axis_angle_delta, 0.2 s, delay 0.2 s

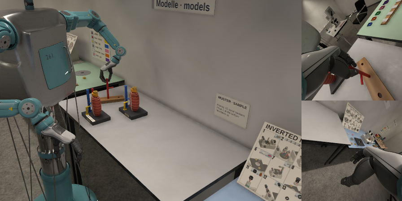R 367 -370 176, 1 0 -100, 100 0 1, 65, tips 15 7 125, 21 87 126, 4 87 125. L 147 496 157, 0 0 -100, 82 58 0, 10, tips 15 -34 125, 22 -56 125, 3 -61 126. Base. Camera 851 -1048 750, -22 89 -41, 97 25 0

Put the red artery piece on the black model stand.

right gripper: 6.5; thumb: 0.0 0.1 0.0; index: 0.0 -0.1 0.0; middle: 0.0 0.0 0.0
left position: 0.0 0.0 0.0; gripper: 1.8; thumb: 0.0 0.3 0.0; index: 0.0 -0.6 0.0; middle: 0.1 -0.2 0.0
base: 0.0 0.0 0.0
